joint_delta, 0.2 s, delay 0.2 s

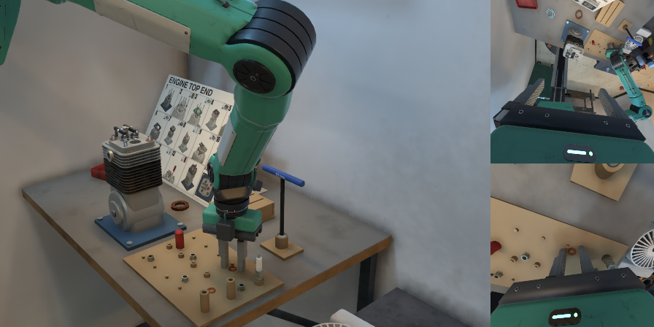R joints 47 63 -104 99 52 -45 -141, 373 -405 14, 0 0 -100, 27 -96 0, 26. L joints 112 -3 -119 50 -27 103 -135, 604 -61 558, -55 -7 -83, -1 -100 9, 110. Torso joints 821. Base. Camera -347 -987 610, 74 56 -38, 60 -80 -1

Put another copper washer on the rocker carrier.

R499497499495501503494488 L500500500499500501500500 B500500500
